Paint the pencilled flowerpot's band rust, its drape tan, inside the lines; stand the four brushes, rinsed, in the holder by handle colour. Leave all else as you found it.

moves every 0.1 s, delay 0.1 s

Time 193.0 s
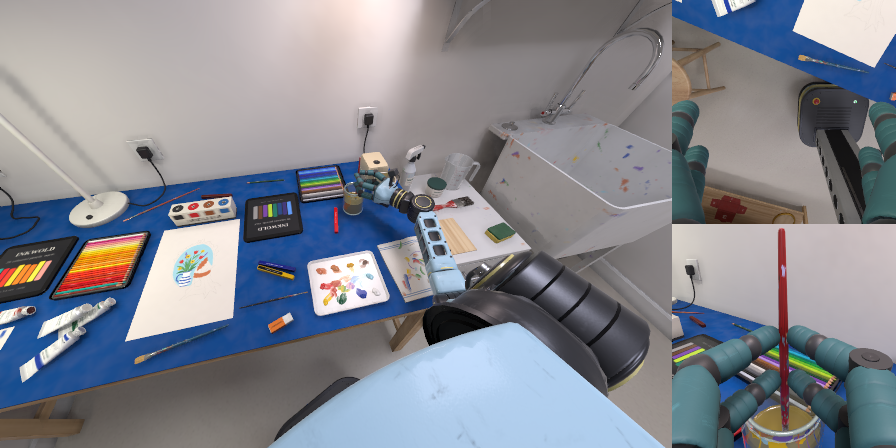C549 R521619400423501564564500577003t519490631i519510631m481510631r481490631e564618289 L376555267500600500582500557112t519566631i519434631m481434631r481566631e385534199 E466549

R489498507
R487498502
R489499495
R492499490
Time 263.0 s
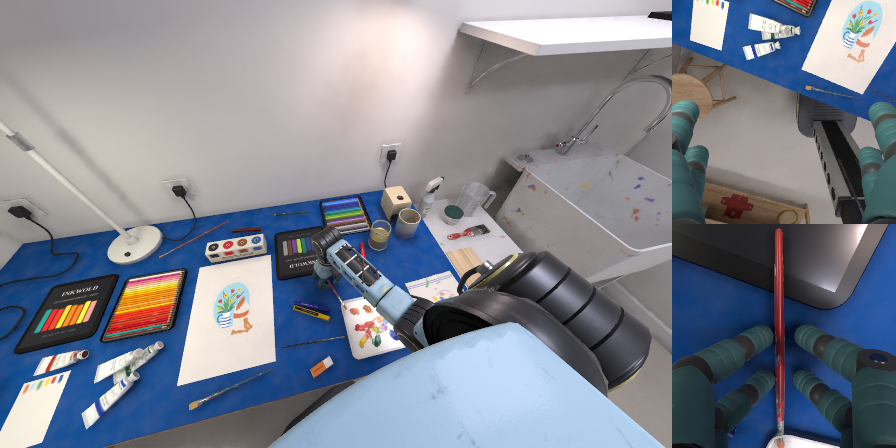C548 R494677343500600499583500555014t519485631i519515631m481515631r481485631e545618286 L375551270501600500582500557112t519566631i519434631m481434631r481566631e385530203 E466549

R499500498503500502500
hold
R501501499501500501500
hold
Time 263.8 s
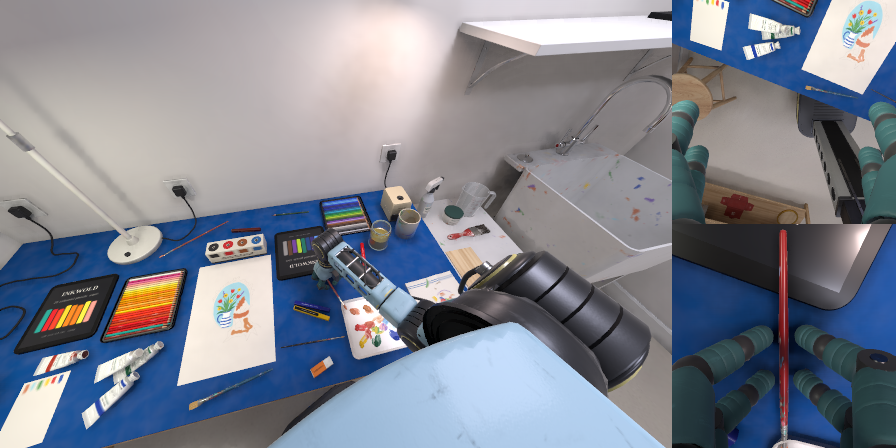C548 R493677343498600502584501555014t519485631i519515631m481515631r481485631e546618285 L375551270501600500582500557112t519566631i519434631m481434631r481566631e385530203 E466549

hold
hold
R501502499
R501500500
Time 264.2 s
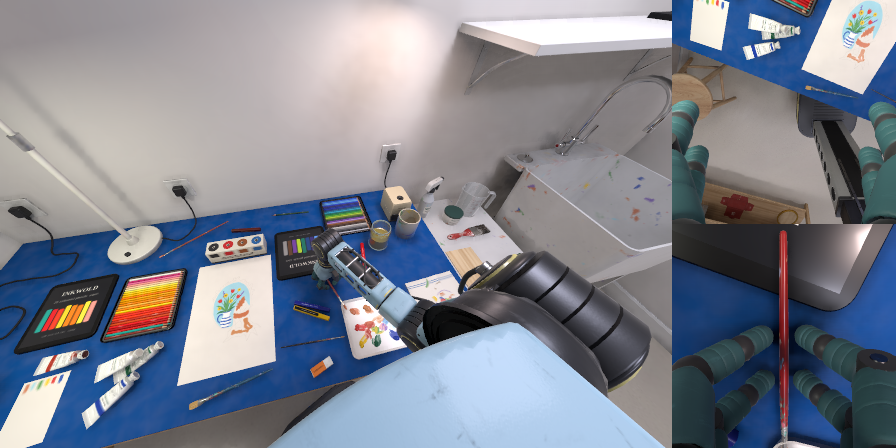C548 R493678343498600502584501555014t519485631i519515631m481515631r481485631e546618285 L375551270501600500582500557112t519566631i519434631m481434631r481566631e385530203 E466549

hold
Rm500501500
hold
hold
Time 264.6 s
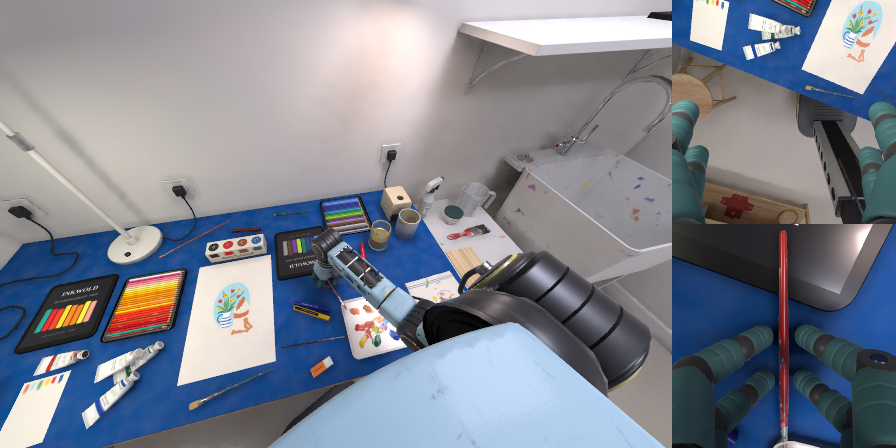C548 R493678343498600502584501555014t519485631i519515631m481515631r481485631e546618285 L375551270501600500582500557112t519566631i519434631m481434631r481566631e385530203 E466549

hold
Rt500505500i500494500m500496500r500505500
hold
Rt500505500i500494500m500495500r500505500
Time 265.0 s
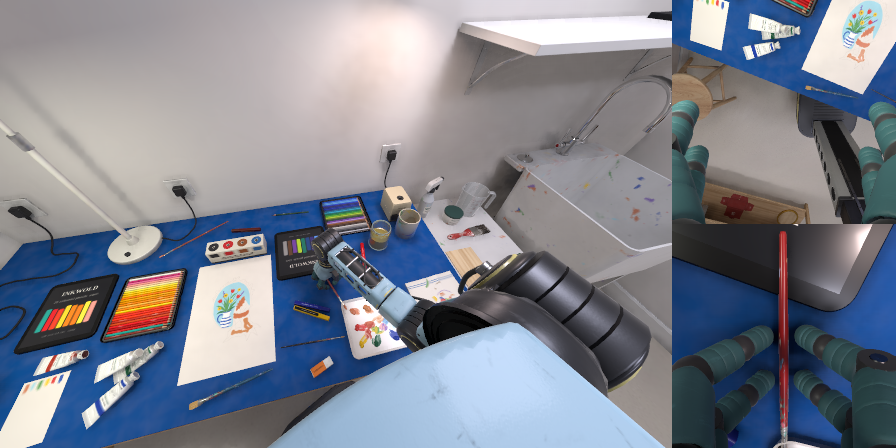C548 R493678343498600502584501555010t519487631i519513631m481514631r481487631e546618285 L375551270501600500582500557112t519566631i519434631m481434631r481566631e385530203 E466549

Rt500505500i500494500m500495500r500505500
Rt500501500i500499499m500495500r500505500
Rt500502499i500496498m500498499r500502499
R501500500t500503498i500493497m500495498r500505498
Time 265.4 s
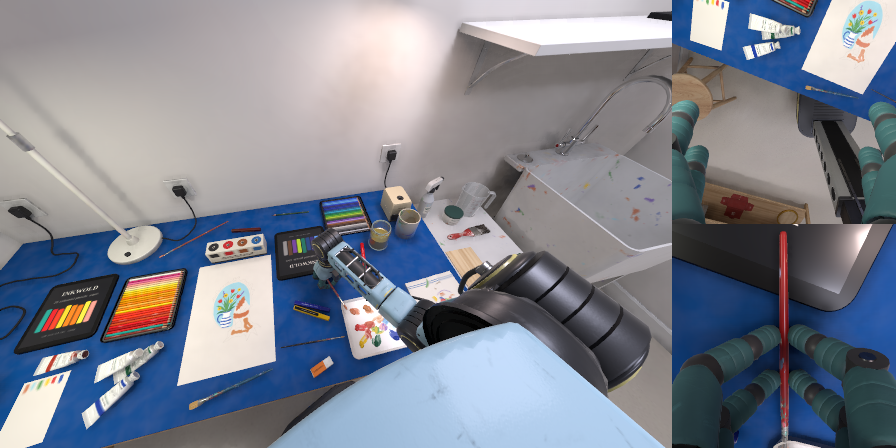C548 R493677343498600502584501555004t519490632i519511632m481510632r481490632e546618285 L375551270501600500582500557112t519566631i519434631m481434631r481566631e385530203 E466549

Rt500504498
Rr500505498
Rt500503499m500496498
hold
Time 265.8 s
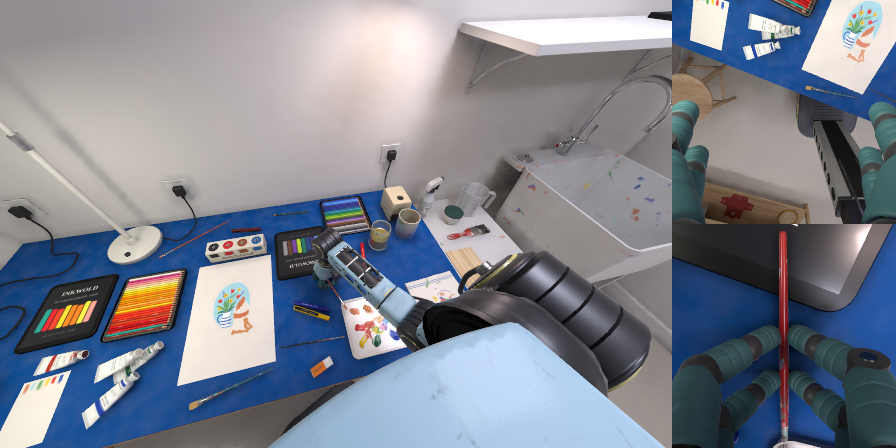C548 R493677343498600502584501555003t519491631i519510631m481510631r481490631e546618285 L375551270501600500582500557112t519566631i519434631m481434631r481566631e385530203 E466549

hold
hold
hold
R501499499
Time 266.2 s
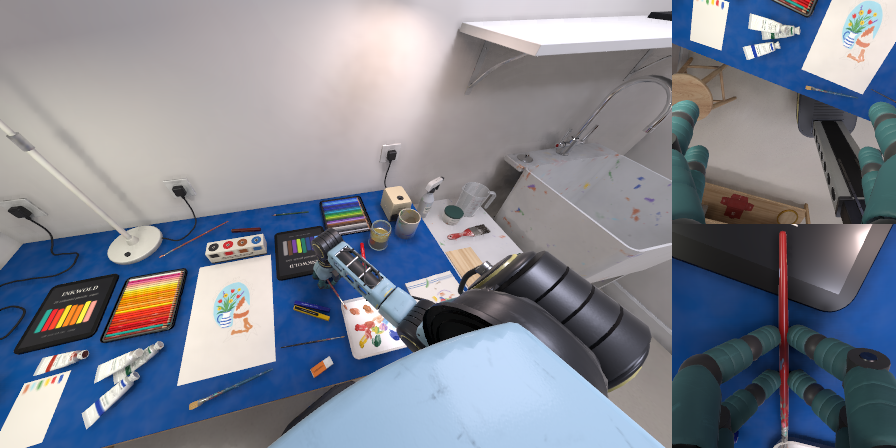C548 R493677343498600502584501555003t519490631i519510631m481510631r481490631e546618285 L375551270501600500582500557112t519566631i519434631m481434631r481566631e385530203 E466549

R501498499
R501497499
R501495499
R501494499
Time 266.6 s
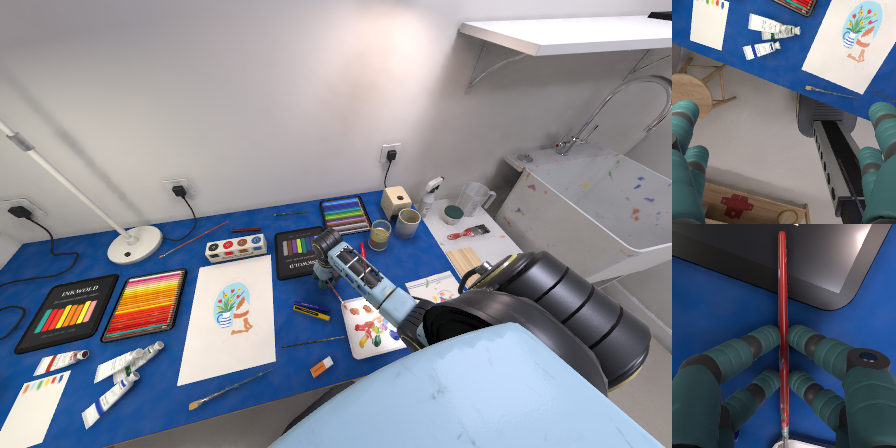C548 R493677343498600502584501555003t519490631i519509631m481510631r481490631e547618285 L375551270501600500582500557112t519566631i519434631m481434631r481566631e385530203 E466549

R501492499
R501491500
R501489500
R500489500
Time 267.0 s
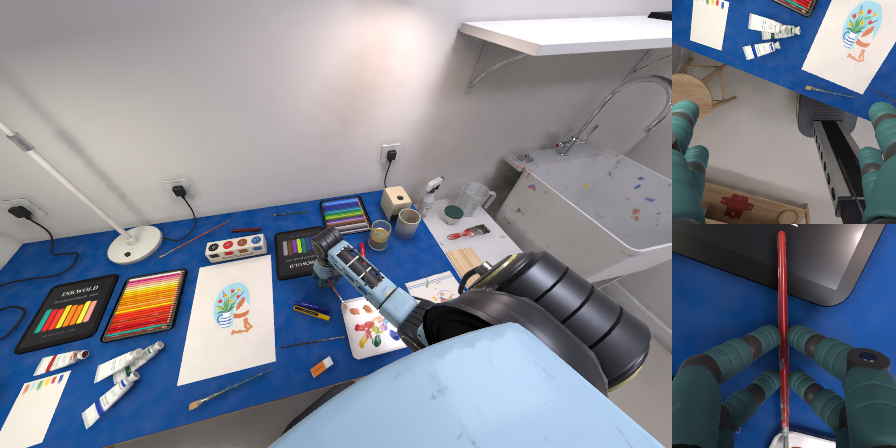C548 R493674343498600502584501555003t519490631i519509631m481510631r481490631e547618285 L375551270501600500582500557112t519566631i519434631m481434631r481566631e385530203 E466549

R500491499
R500494499
hold
hold
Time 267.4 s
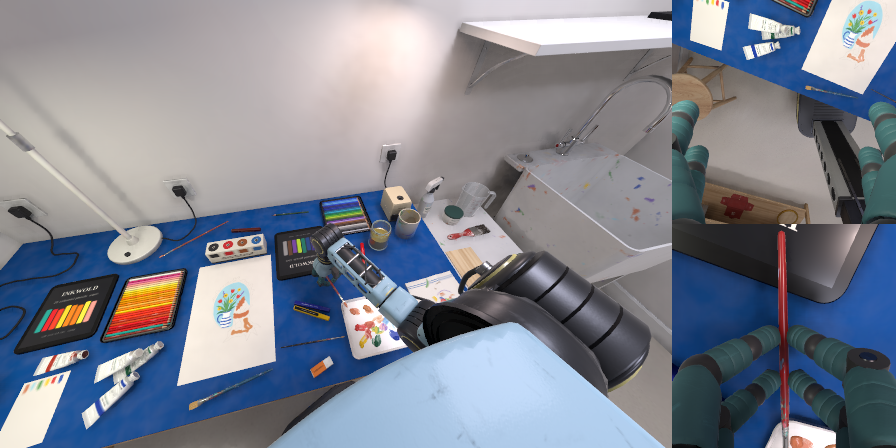C548 R493672343498600502584501555003t519490631i519509631m481510631r481490631e547618285 L375551270501600500582500557112t519566631i519434631m481434631r481566631e385530203 E466549

R501499500
hold
hold
R502499500501500501500
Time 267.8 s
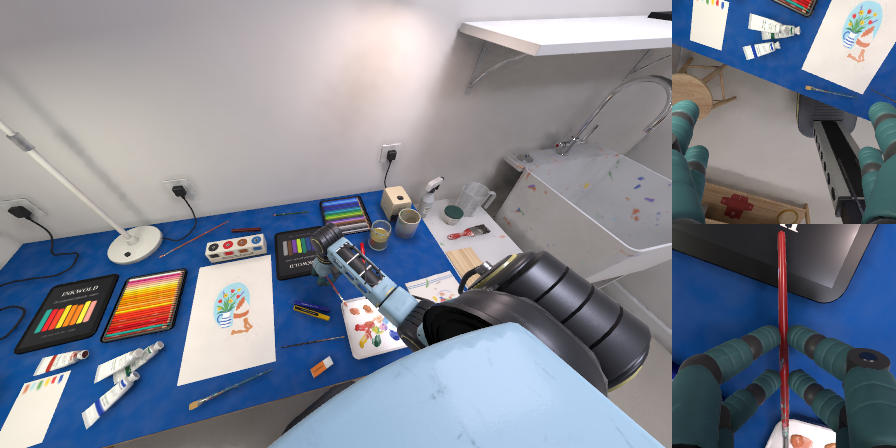C548 R493671343498600502584501555003t519490631i519509631m481510631r481490631e547618285 L375551270501600500582500557112t519566631i519434631m481434631r481566631e385530203 E466549

R502497500502500501500
R502495500503500502500
R502492500505499503500
R503489500506499504500
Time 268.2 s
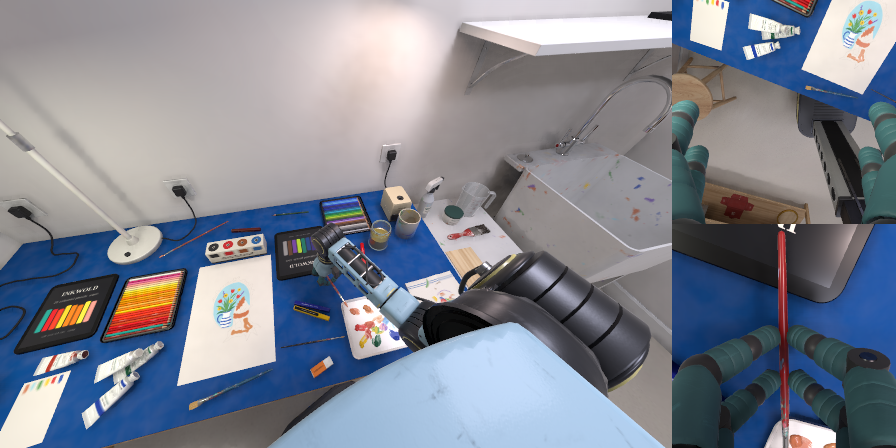C548 R493670343497600504584501555003t519490631i519509631m481510631r481490631e548618284 L375551270501600500582500557112t519566631i519434631m481434631r481566631e385530203 E466549

R504486500507499505500
R504485501508499506500
R505485501508499506500
R505485502508499506500
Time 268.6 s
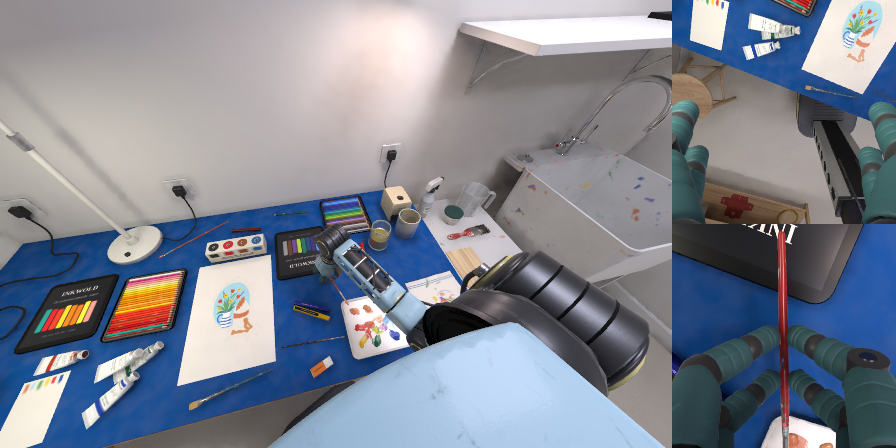C548 R494666344490599512583501556003t519490631i519509631m481510631r481490631e553619280 L375551270501600500582500557112t519566631i519434631m481434631r481566631e385530203 E466549

R506485502508499505500
R506486502508499505500
R506487502508499505500
R506486503509499506500
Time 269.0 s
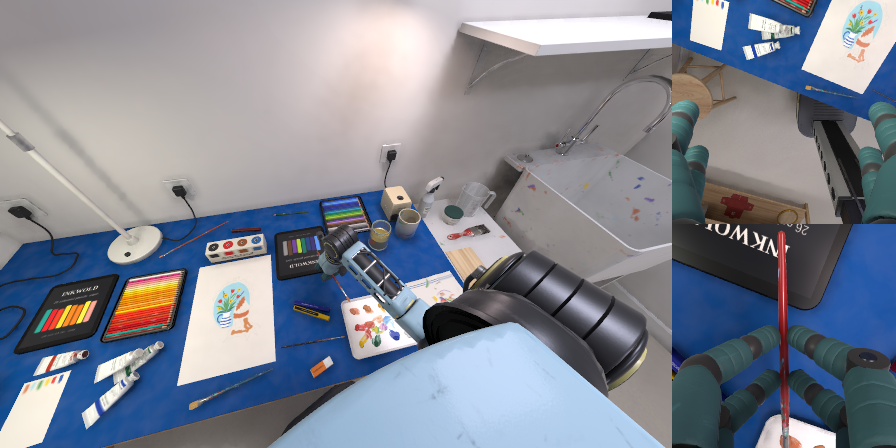C548 R495661345484596521582501557003t519490631i519509631m481510631r481490631e557619277 L375551270501600500582500557112t519566631i519434631m481434631r481566631e385530203 E466549

R506486504509499506500
R507486505508500506500
R507485505508500506500
R507485505508499505500
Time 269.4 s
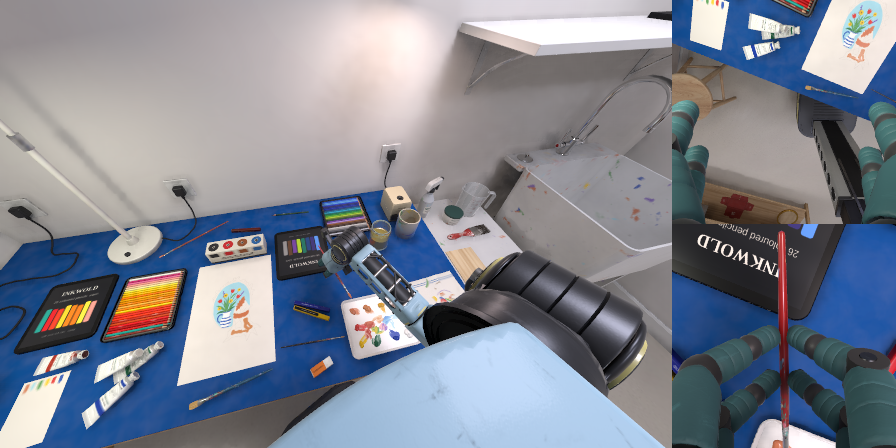C548 R497656346478593530582501558003t519490631i519509631m481510631r481490631e561618273 L375551270501600500582500557112t519566631i519434631m481434631r481566631e385530203 E466549

R508486504508499505500e516496493
R508486505508499506500
R508486505508499506500
R508486505509499506500
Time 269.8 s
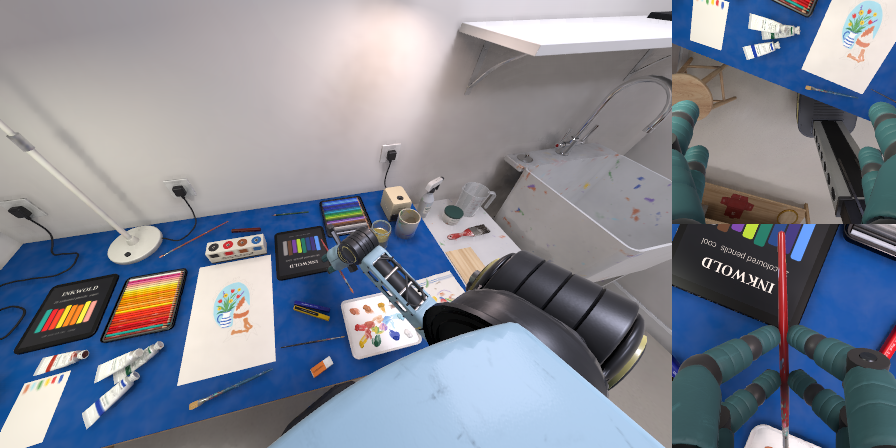C548 R499651348471588538581501559003t519490631i519509631m481510631r481490631e567617271 L375551270501600500582500557112t519566631i519434631m481434631r481566631e385530203 E466549

R508486505509499506500
R508486505508499506500
R509485506508499506500
R510484507508499506500
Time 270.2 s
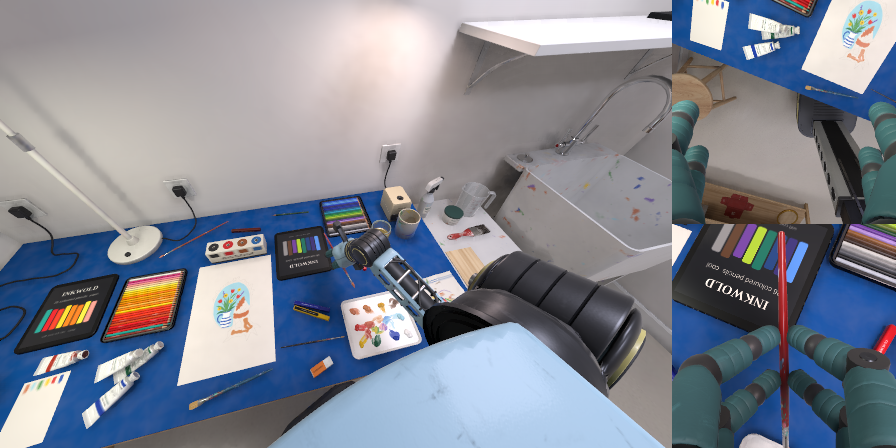C548 R501647350465582546580501560003t519490631i519509631m481510631r481490631e571616267 L374551270501600500582500557112t519566631i519434631m481434631r481566631e385530203 E466549

R510484507508499506500i500495498
R510484507508499506500
R511485508508499506500
R511486509508499506500
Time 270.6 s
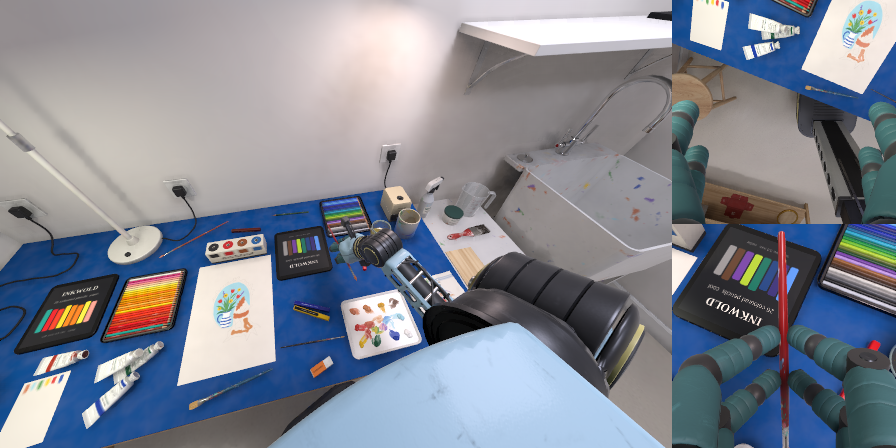C548 R504641353459575552579501561003t519490631i519509631m481510631r481490631e575614265 L375551270501600500582500557112t519566631i519434631m481434631r481566631e385530203 E466549

R512486510508499506500
R512485510508499506500
R513485509509498506500
R513485509509499506500
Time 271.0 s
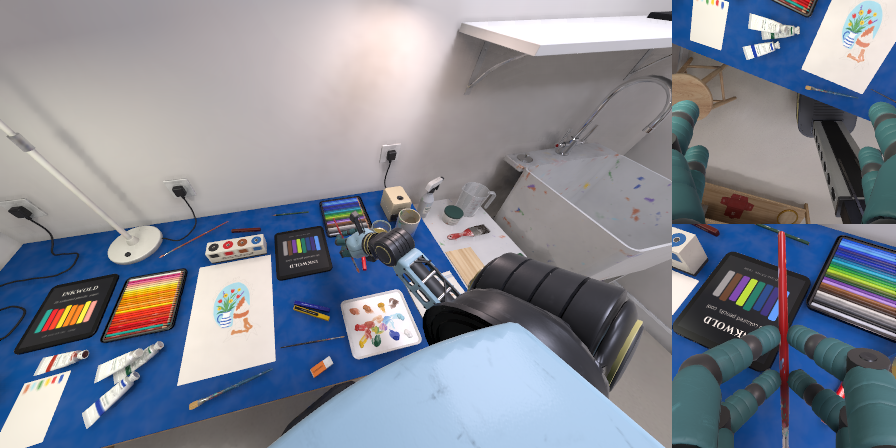C548 R508636357453566558579501562003t519490631i519509631m481510631r481490631e579611263 L374551270501600500582500557112t519566631i519434631m481434631r481566631e384530203 E466549

R513486509509499506500
R513488510508499506500
R513489510508499507500
R514490511508499507500
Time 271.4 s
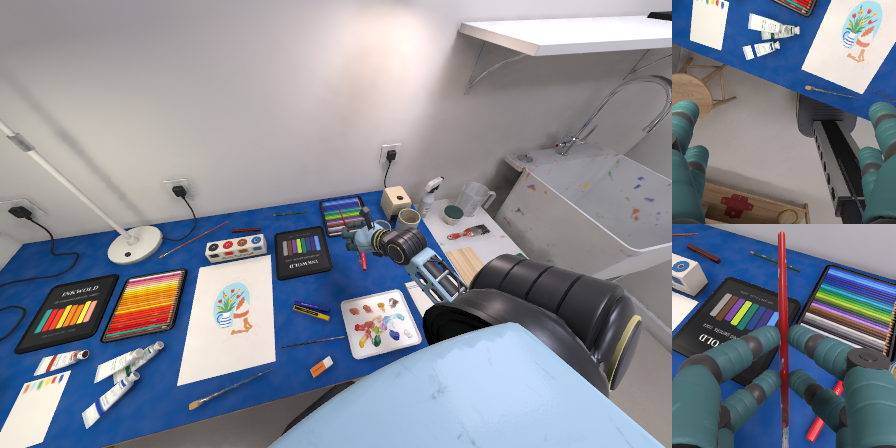C548 R511631360448557563577500563003t519490631i519509631m481510631r481490631e584609262 L374551270501600500582500557112t519566631i519434631m481434631r481566631e384530203 E466549

R514491510508499506500
R515492510508499506500e519487503
R516494510508499506500
R516494511508499507500
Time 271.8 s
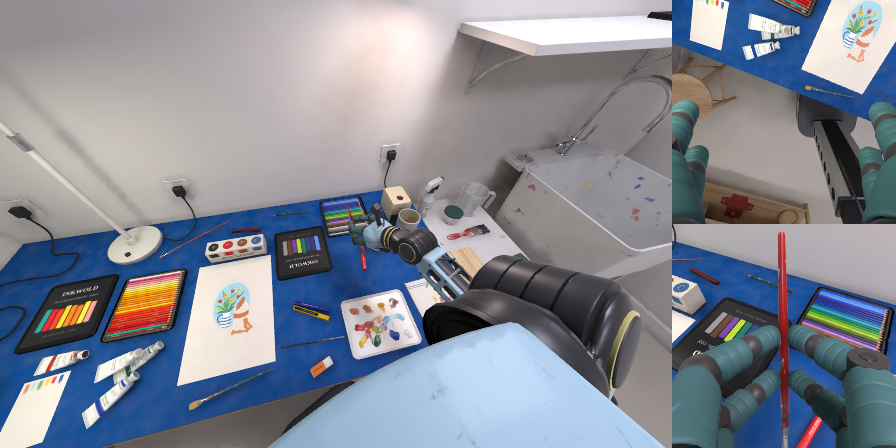C548 R516628364443547567577500564003t519490631i519509631m481510631r481490631e590604262 L374551270501600500582500557112t519566631i519434631m481434631r481566631e384530203 E466549

R517494512508499507500
R517493513508499507500
R518493514508499506500
R519493514508499506500
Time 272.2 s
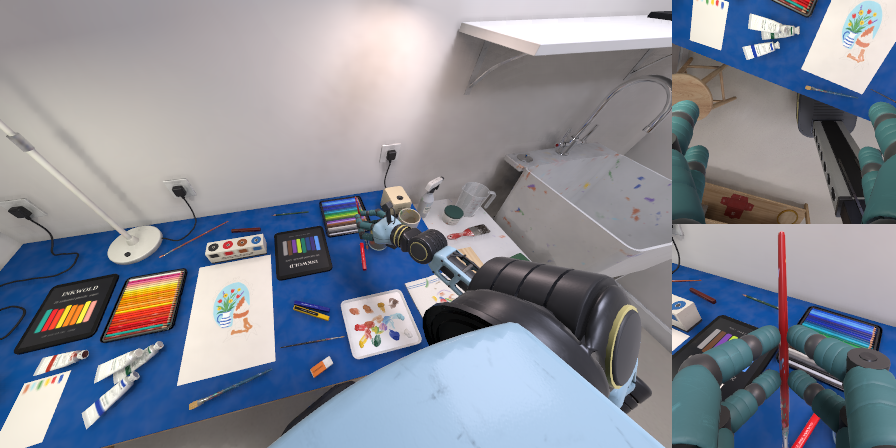C548 R521626368439536570575501566003t519490631i519509631m481510631r481490631e598597266 L374551270501600500582500557112t519566631i519434631m481434631r481566631e384530203 E466549

R519494514508499506500
R520494514507499507500
R520495513507500507500
R520496514508500507500
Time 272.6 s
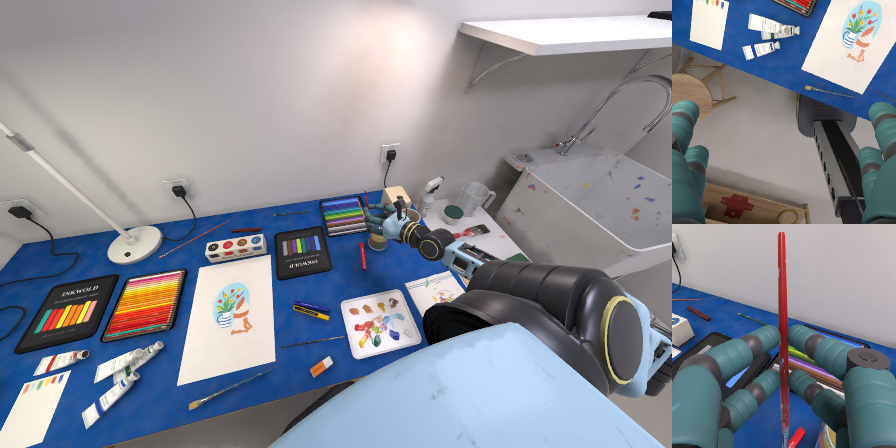C548 R527624373435526572574501567003t519490631i519509631m481510631r481490631e608581279 L374551270500600500582500557112t519566631i519434631m481434631r481566631e384530203 E466549

R520497514508499507500
R520496515508499506500
R521495515508499506500
R521495515508499506500e497497512
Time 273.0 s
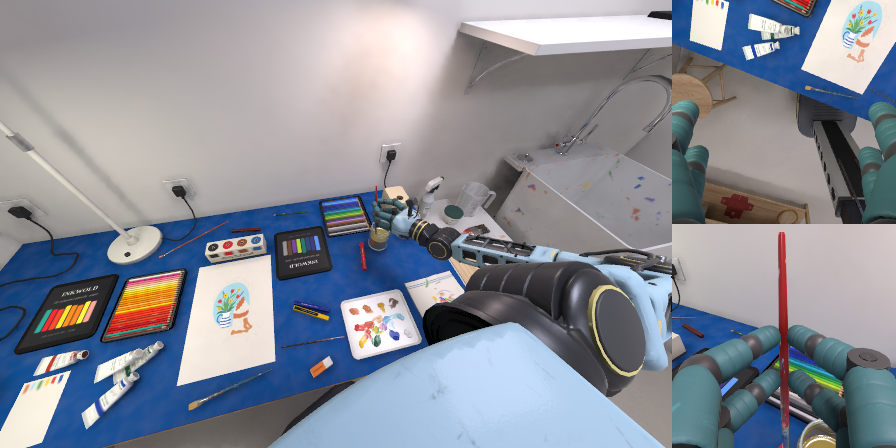C548 R534622378433514573574501568003t519490631i519509631m481510631r481490631e609572289 L374551270500600500582500557112t519566631i519434631m481434631r481566631e384530203 E466549

R521496514507499506500
R518496512506499505500
R514497510504500504500
R509497506503500503500
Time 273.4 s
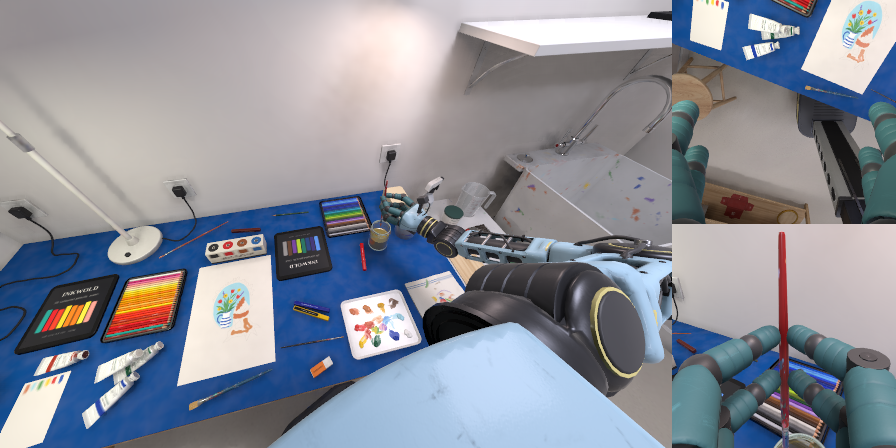C548 R540621383431504573573500569003t519490631i519509631m481510631r481490631e608572292 L374551270500600500582500557112t519566631i519434631m481434631r481566631e384530203 E466549

R506498503
R504499501
R502499500501501500500
hold
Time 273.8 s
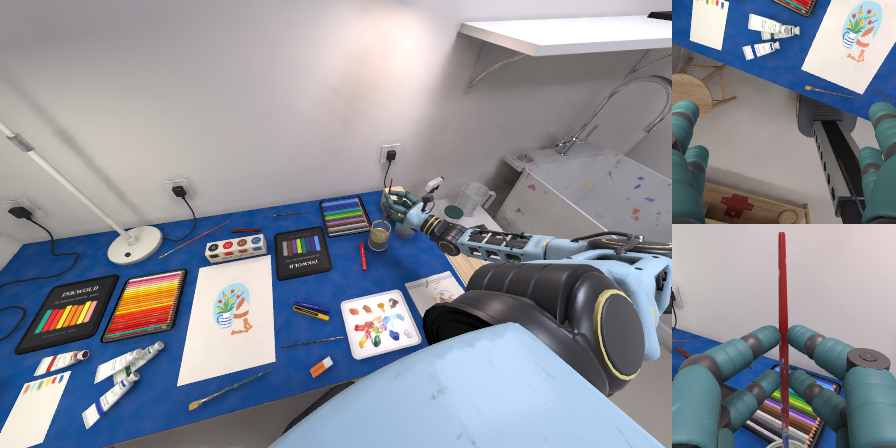C548 R542621385431501573573501569003t519490631i519509631m481510631r481490631e608572293 L374551270500600500582500557112t519566631i519434631m481434631r481566631e384530202 E466549

hold
hold
hold
hold
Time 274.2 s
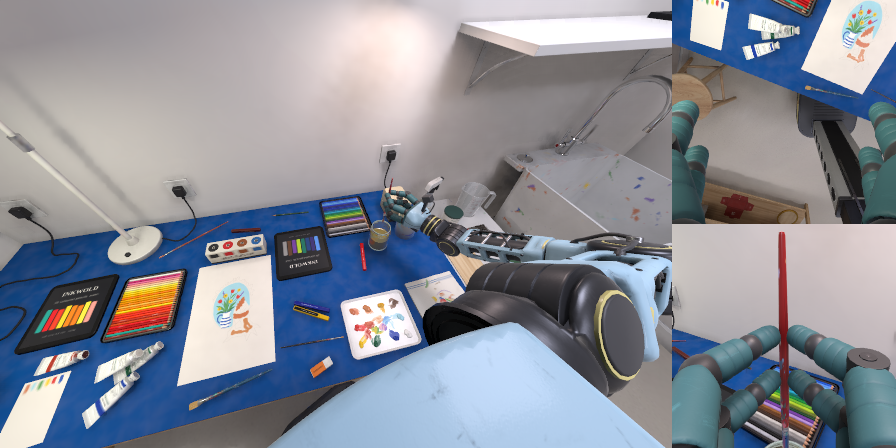C548 R542621385432501573573500568003t519490631i519509631m481510631r481490631e608572292 L374551270500600500582500557112t519566631i519434631m481434631r481566631e384530203 E466549

R500500498
R499499498
R499499498
hold
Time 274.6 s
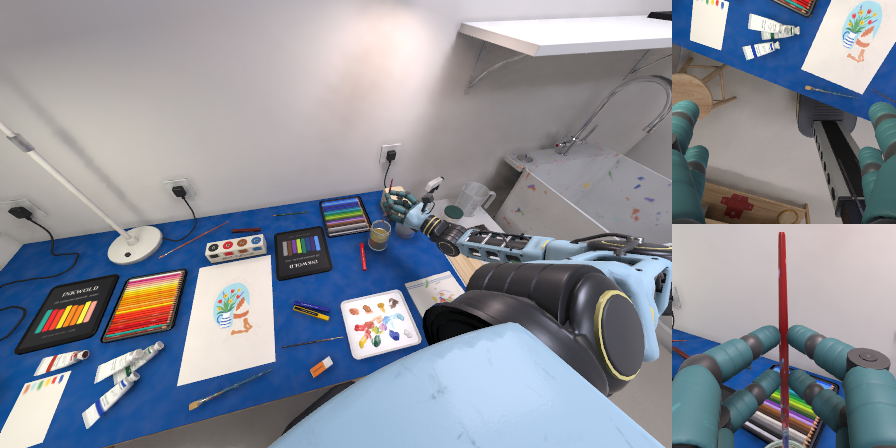C548 R542621385432501573573500568003t519490631i519509631m481510631r481490631e608573292 L374551270500600500582500557112t519566631i519434631m481434631r481566631e384530203 E466549

hold
R500503499
R500506499
R500512499
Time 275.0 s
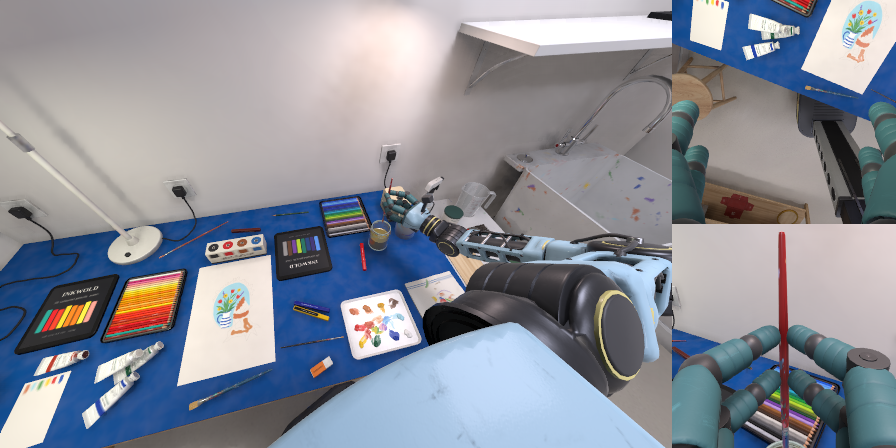C548 R542622385432501573573500568003t519490631i519509631m481510631r481490631e607573293 L374551270500600500582500557112t519566631i519434631m481434631r481566631e384530203 E466549

R499517499
R500524498
R499528498
R499530498
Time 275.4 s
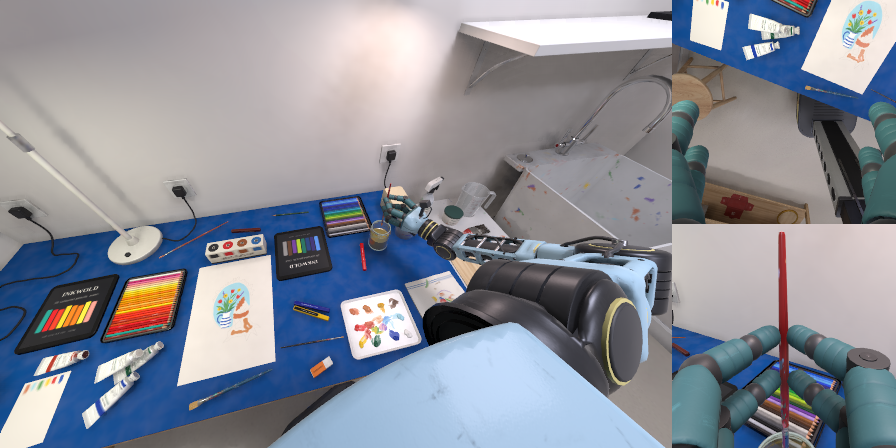C548 R542628385432501573573500568003t519490631i519509631m481510631r481490631e605578294 L374551270500600500582500557112t519566631i519434631m481434631r481566631e384530203 E466549

R499530499
R499529499
R499527498
R500523498
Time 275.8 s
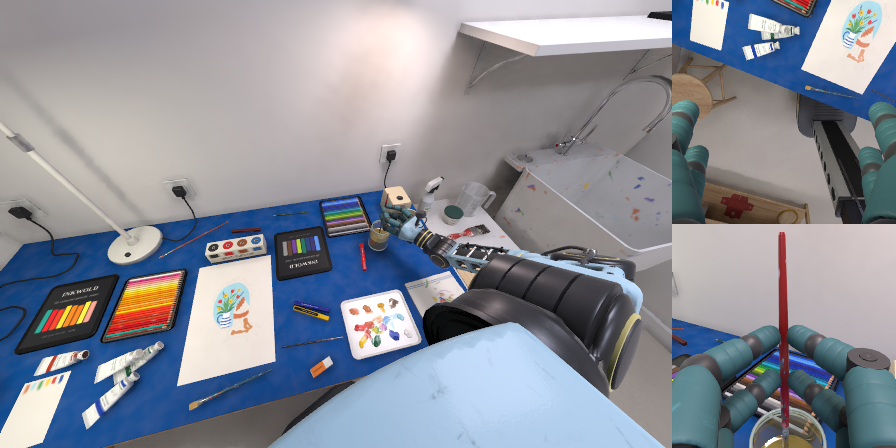C548 R541638385432500573573500568003t519490631i519509631m481510631r481490631e601586294 L374551270500600500582500557112t519566631i519434631m481434631r481566631e384530203 E466549

R500518498
R500513499
R499508500
R498504500
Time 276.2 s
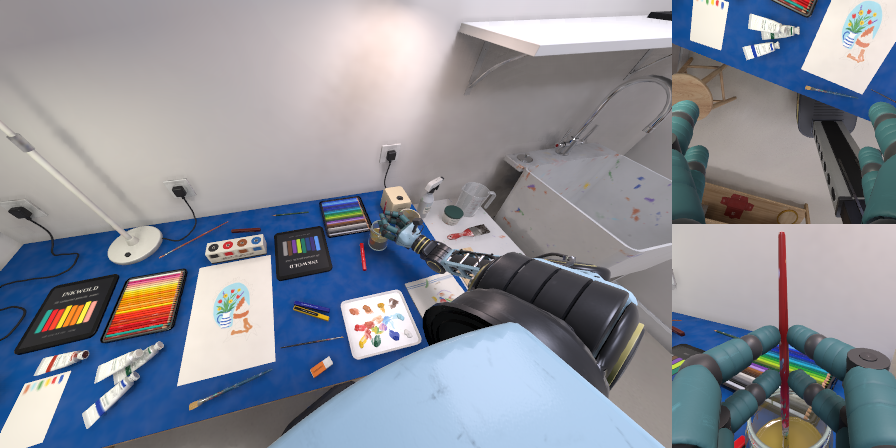C548 R541644384432501573573500568003t519490631i519509631m481510631r481490631e598590295 L374551270500600500582500557112t519566631i519434631m481434631r481566631e384530202 E466549

R496501500
R495500498
R496499495
R499499491
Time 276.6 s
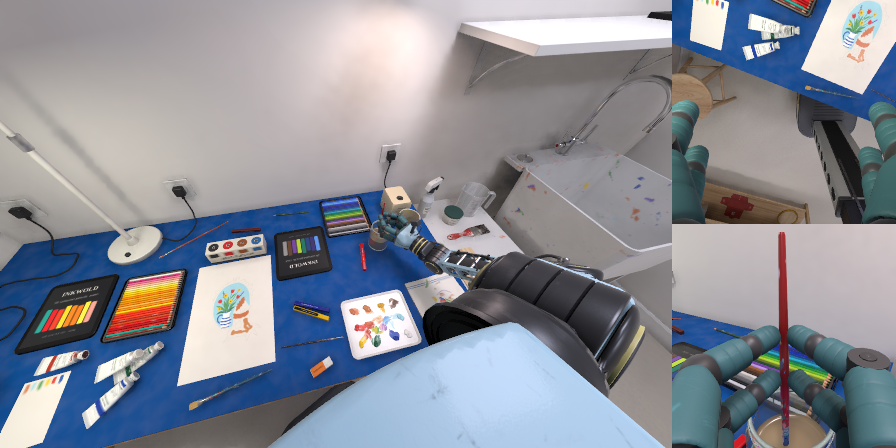C548 R540645384432501573573500568003t519490631i519509631m481510631r481490631e597590294 L374551270500600500582500557112t519566631i519434631m481434631r481566631e384530202 E466549

R503499490
R508499492
R511500496
R512500502
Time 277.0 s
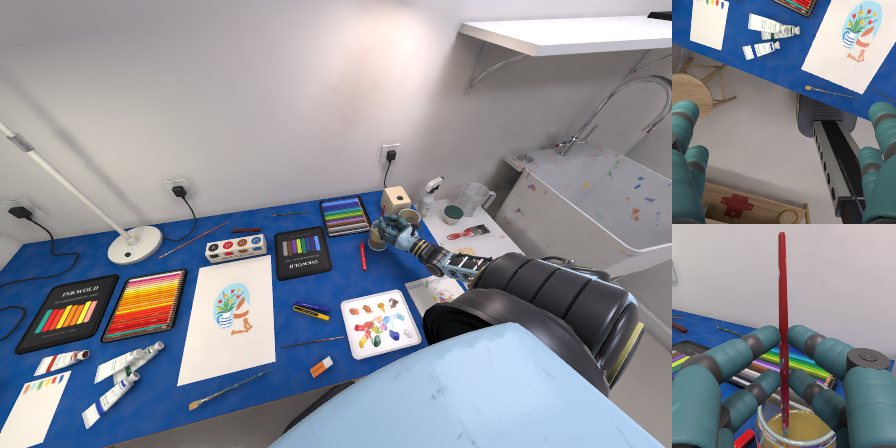C548 R541645382432501573573500568003t519490631i519509631m481510631r481490631e599589293 L375551270500600500582500557112t519566631i519434631m481434631r481566631e384530203 E466549

R510501507
R506500511
R501499512
R496499510
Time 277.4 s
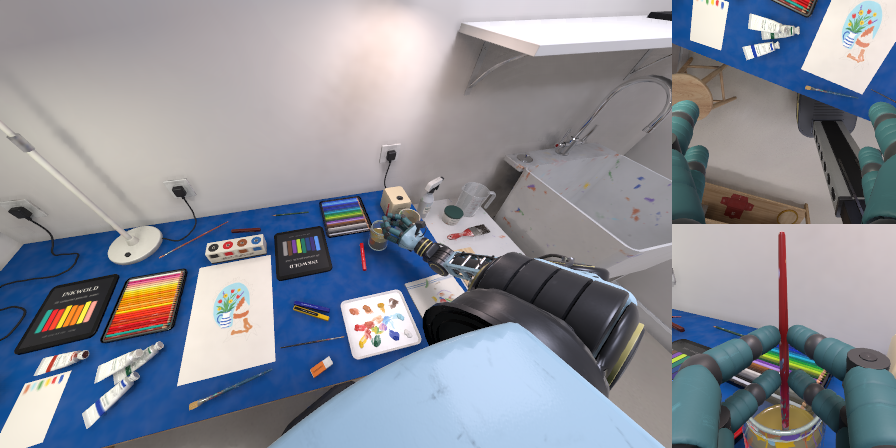C548 R544645385432501573573500568003t519490631i519509631m481510631r481490631e597589295 L374551270500600500582500557112t519566631i519434631m481434631r481566631e384530203 E466549

R492498508500500500500
R488498504
R486499499
R487499494
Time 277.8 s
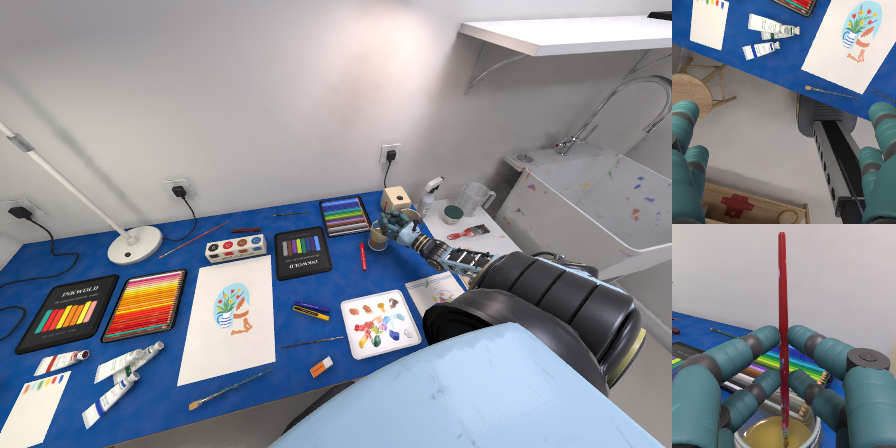C548 R541645387432501573573500568003t519490631i519509631m481510631r481490631e596591296 L374551270500600500582500557112t519566631i519434631m481434631r481566631e384530202 E466549

R491500490
R495500487
R500499486
R504499487
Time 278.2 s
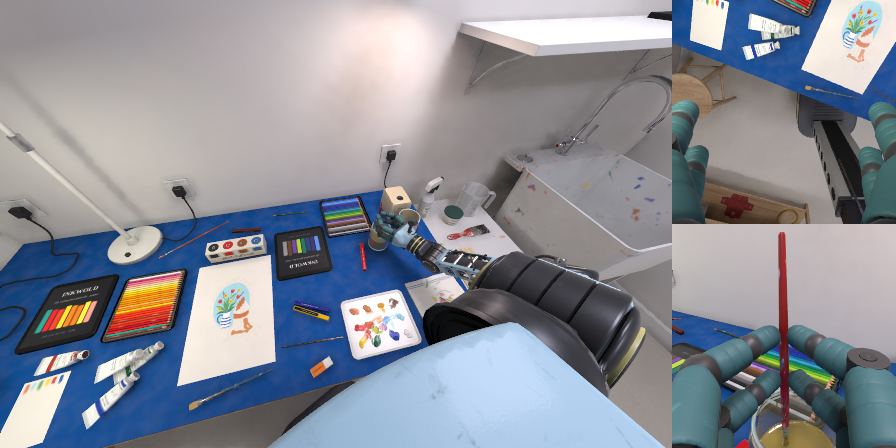C548 R538645384432501573573500568003t519490631i519509631m481510631r481490631e597591294 L375551270500600500582500557112t519566631i519434631m481434631r481566631e384530202 E466549

R509499489
R512499494
R513499499
R512500504
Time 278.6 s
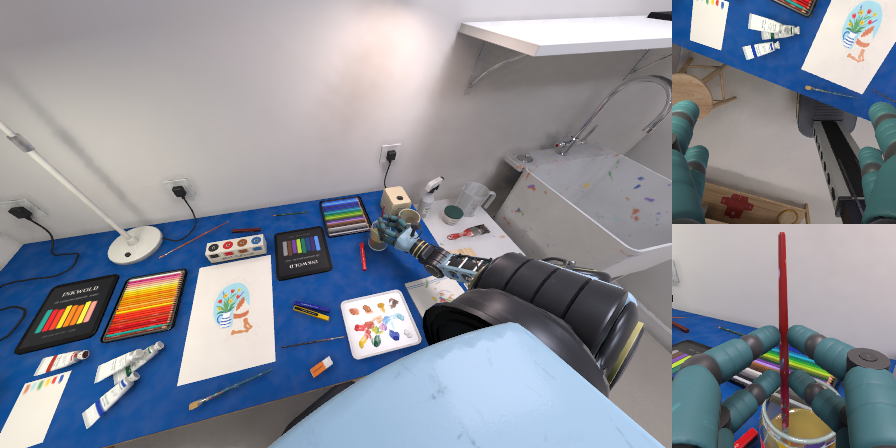C548 R541645381432501573573500568003t519490631i519509631m481510631r481490631e599589293 L374551270500600500582500557112t519566631i519434631m481434631r481566631e384530203 E466549

R509500507
R505501510
R500500512
R495500511
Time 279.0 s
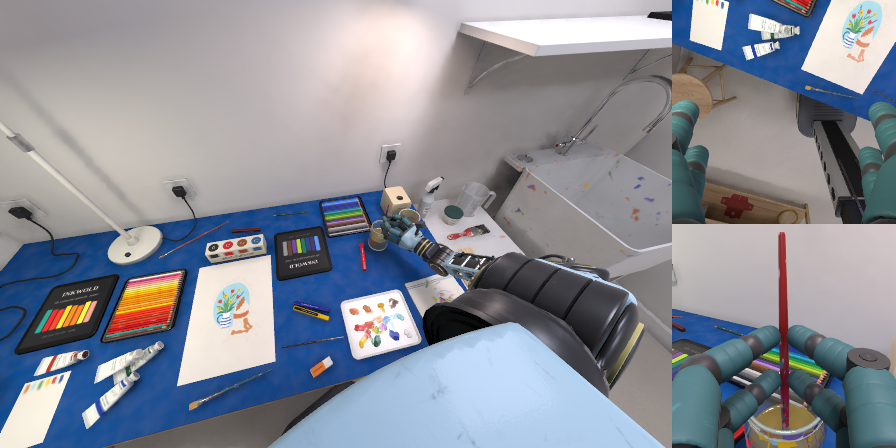C548 R544645384432501573573500568003t519490631i519509631m481510631r481490631e597590295 L374551270500600500582500557112t519566631i519434631m481434631r481566631e384530203 E466549

R490499510
R488498505
R487498500
R489498494
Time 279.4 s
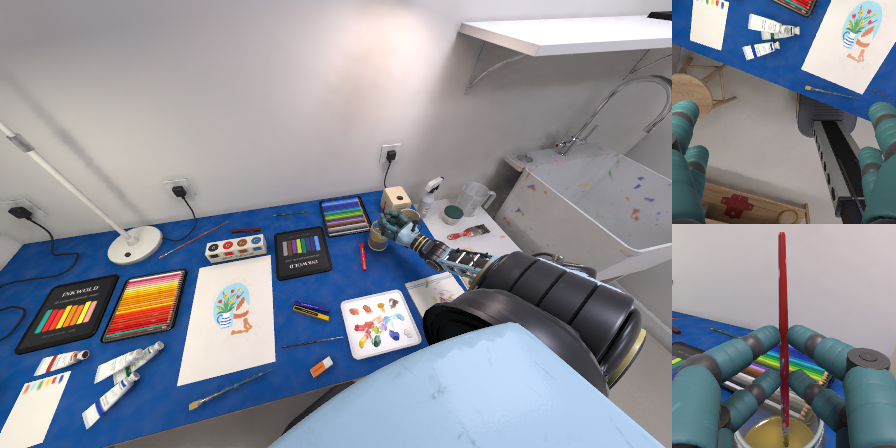C548 R541645387432501573573500568003t519490631i519509631m481510631r481490631e596591296 L374551270500600500582500557112t519566631i519434631m481434631r481566631e384530202 E466549

R491499490
R496499487
R500499486
R505499487
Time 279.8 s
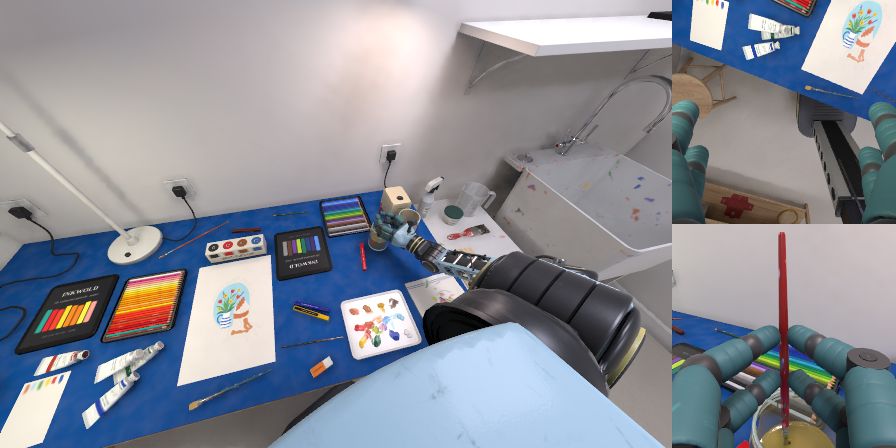C548 R538645384432501573573500568003t519490631i519509631m481510631r481490631e597591294 L374551270500600500582500557112t519566631i519434631m481434631r481566631e384530202 E466549

R510500490
R513500494
R514500499
R513499504
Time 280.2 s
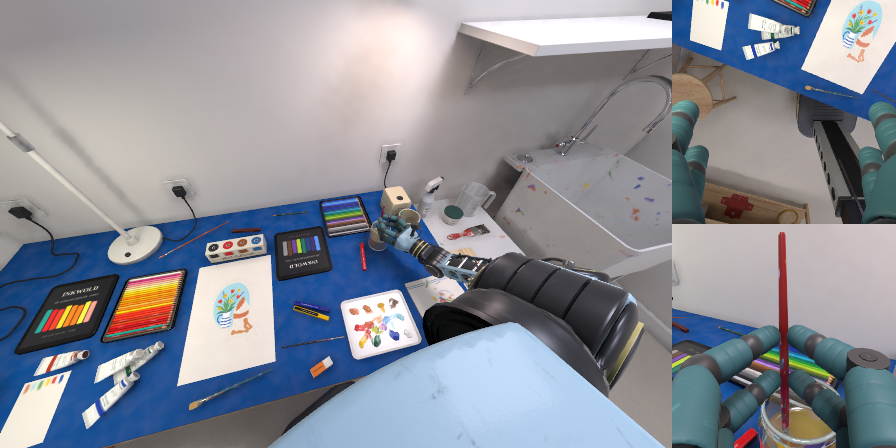C548 R541645382432501573573500568003t519490631i519509631m481510631r481490631e599590293 L374551270500600500582500557112t519566631i519434631m481434631r481566631e384530203 E466549

R510499509
R505499511
R500498512
R495498511
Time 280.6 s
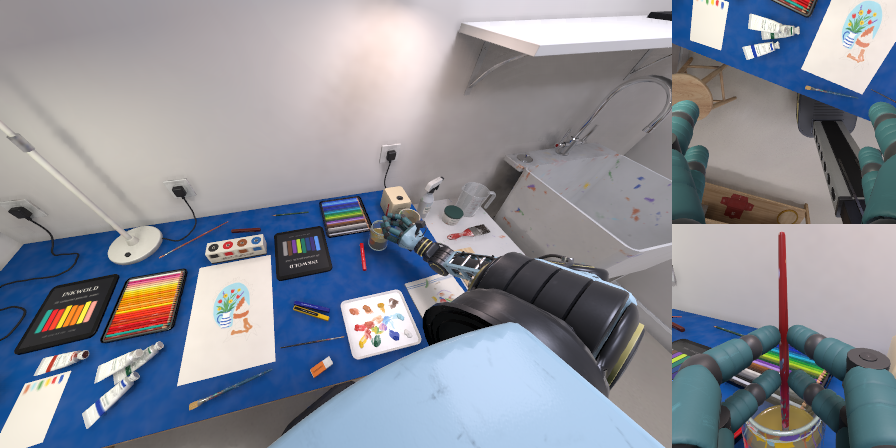C548 R544645385432501573573500568003t519490631i519509631m481510631r481490631e597590295 L374551270500600500582500557112t519566631i519434631m481434631r481566631e384530203 E466549

R492498509
R492498505
hold
hold
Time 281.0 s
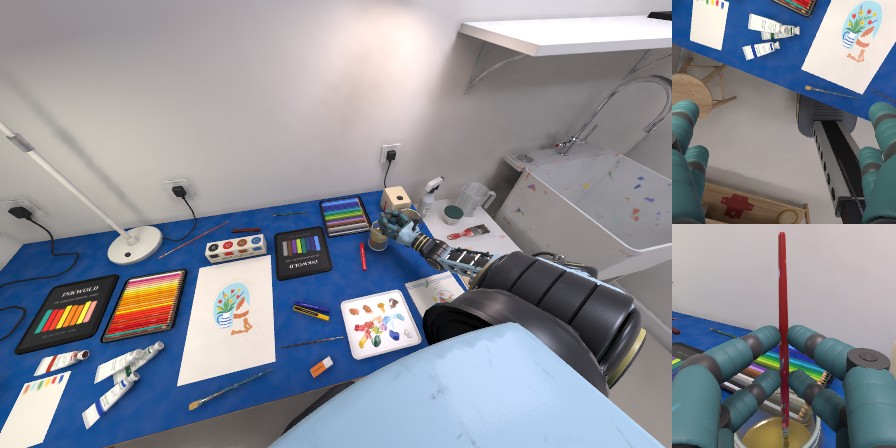C548 R542645388432501573573500568003t519490631i519509631m481510631r481490631e596591296 L374551270500600500582500557112t519566631i519434631m481434631r481566631e384530202 E466549

R500499499
hold
hold
R496499498
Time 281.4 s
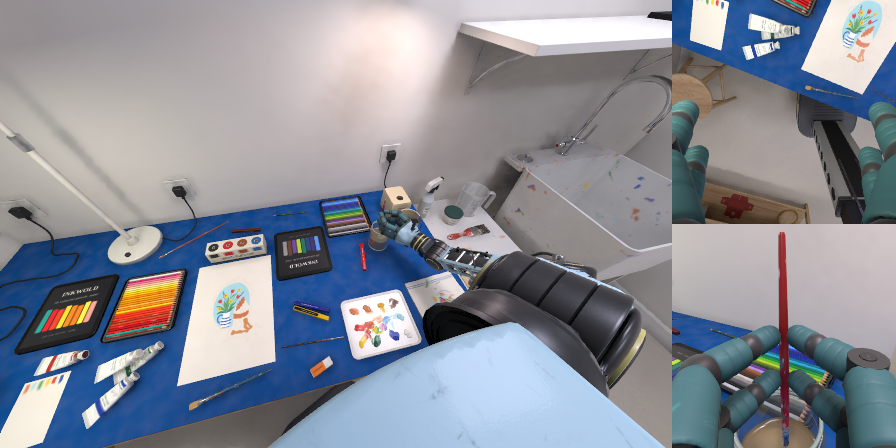C548 R541645388432501573573500568003t519490631i519509631m481510631r481490631e596591296 L374551270500600500582500557112t519566631i519434631m481434631r481566631e384530203 E466549

R492499497
R490499493
R491499490
R495499486
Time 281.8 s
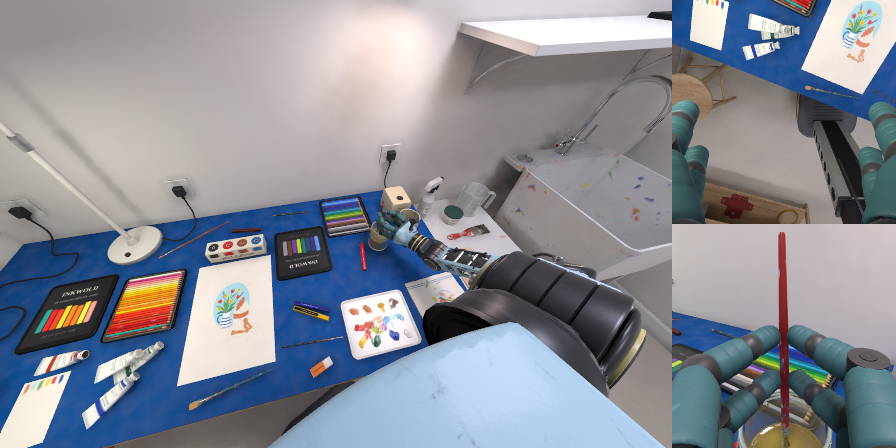C548 R539645387432501573573500568003t519490631i519509631m481510631r481490631e596591295 L374551270500600500582500557112t519566631i519434631m481434631r481566631e384530202 E466549

R499500485
R504500487
R508500489
R512500494
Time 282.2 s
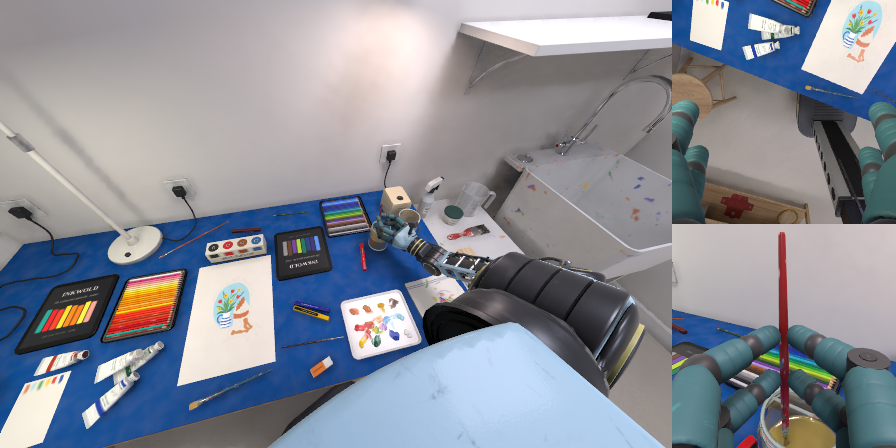C548 R539645382432501573573500568003t519490631i519509631m481510631r481490631e598590293 L375551270500600500582500557112t519566631i519434631m481434631r481566631e384530203 E466549

R513499499
R513500504
R510499507
R506500510
